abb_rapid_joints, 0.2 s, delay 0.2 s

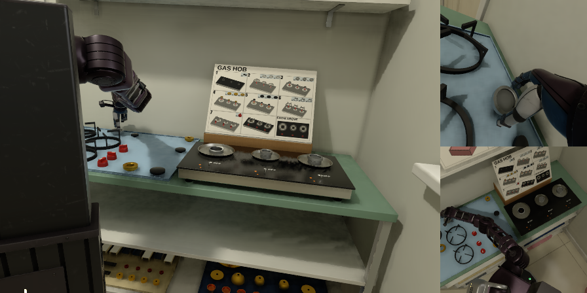R joints 60 22 -49 44 43 -52 13, 692 -209 40, 0 0 -100, 100 4 0, 71, tips 13 -2 104, 20 81 105, 5 81 105, -8 34 55, -18 33 50. Torso joints 715. Base. Camera -664 -162 417, 87 -37 -33, -37 -93 6
MoveAbsJ [60.4,22.0,-49.3,43.7,43.2,-51.6,13.3], vmax, fine, tool0;
g_MoveTo 70.9;
Set_thumb [12.7,-2.4,104.4];
Set_index [19.7,81.2,105.2];
Set_middle [5.5,81.0,105.5];
Set_ring [-8.0,33.6,55.3];
Set_little [-17.7,33.0,50.1];
Set_torso [714.9];
Set_base [0.0,0.0,0.0];

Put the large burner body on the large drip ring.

MoveAbsJ [60.1,20.8,-49.3,41.1,43.2,-49.7,12.3], vmax, fine, tool0;
Set_middle [5.5,81.2,105.5];
Set_ring [-8.1,33.9,55.0];
Set_little [-17.6,33.0,50.2];
